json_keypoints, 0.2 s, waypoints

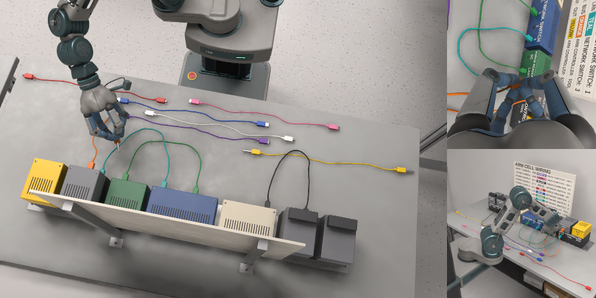R 552 -228 137, 60 40 -69, 77 -52 37, 7, tips 0 -19 155, 10 0 151, 0 7 151, -20 0 156. Base. Camera 927 152 1248, -33 -5 -94, -17 98 1
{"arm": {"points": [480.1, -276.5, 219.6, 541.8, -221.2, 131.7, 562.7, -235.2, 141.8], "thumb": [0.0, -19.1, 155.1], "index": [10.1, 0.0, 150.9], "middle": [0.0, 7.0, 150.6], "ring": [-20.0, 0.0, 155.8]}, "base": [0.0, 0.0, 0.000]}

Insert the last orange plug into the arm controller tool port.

{"arm": {"points": [481.8, -314.0, 192.1, 553.3, -269.2, 106.2, 566.9, -282.0, 113.2], "thumb": [0.0, 2.8, 142.1], "index": [-12.8, 0.0, 134.6], "middle": [0.0, -14.8, 134.4], "ring": [15.0, 0.0, 131.8]}, "base": [0.1, 0.0, 0.000]}
